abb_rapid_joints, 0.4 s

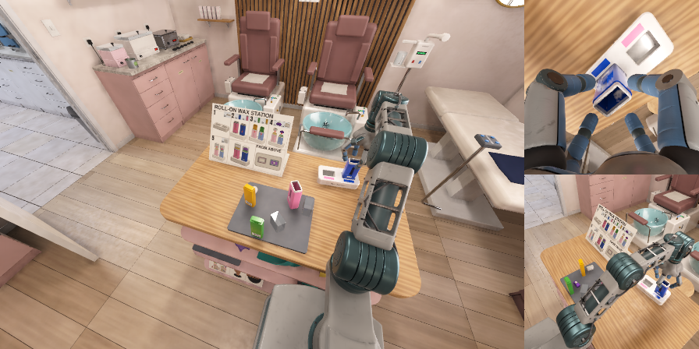R joints -2 6 42 57 -1 82 -9, 715 -22 1013, 0 0 -100, 99 12 0, 66, tips 0 -43 158, 43 0 158, 0 42 157, -43 0 158. Torso joints 595. Base. Camera 16 188 1566, 64 21 -74, 31 -95 0
MoveAbsJ [-2.1,5.6,41.5,56.6,-0.7,81.8,-9.4], vmax, fine, tool0;
g_MoveTo 65.9;
Set_thumb [0.0,-42.8,157.7];
Set_index [42.7,0.0,157.8];
Set_middle [0.0,42.1,157.4];
Set_ring [-42.8,0.0,157.7];
Set_torso [595.2];
Set_base [0.0,0.0,0.0];

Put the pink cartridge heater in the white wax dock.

MoveAbsJ [-6.6,4.4,25.0,75.4,-0.4,79.7,-10.2], vmax, fine, tool0;
g_MoveTo 68.7;
Set_thumb [0.0,-43.3,157.7];
Set_index [43.7,0.0,157.8];
Set_middle [0.0,43.3,157.4];
Set_ring [-43.8,0.0,157.6];
